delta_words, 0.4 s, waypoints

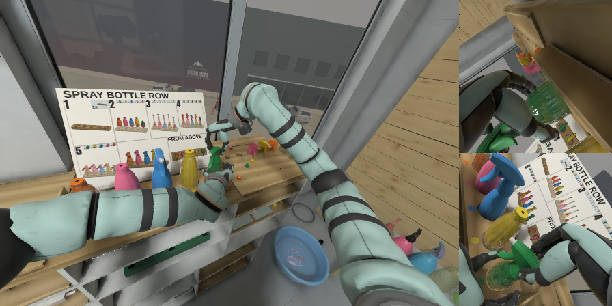R -7 265 414, 0 100 0, -92 0 38, 21, tips 13 17 104, 18 51 105, 3 51 105. L 0 347 417, -46 29 84, -88 -1 -48, 67, tips 12 0 104, 18 -80 105, 3 -78 106. Base. Head -31 19. Camera 416, 8 55 83, 99 -15 0

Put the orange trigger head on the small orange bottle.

R down 1 near 1 ccw 5 close 8t500500500i500491500m500492500 L right 4 up 2 near 6 tipaway 1 close 1t500499500i500503500m500500500 B500499500 E501500
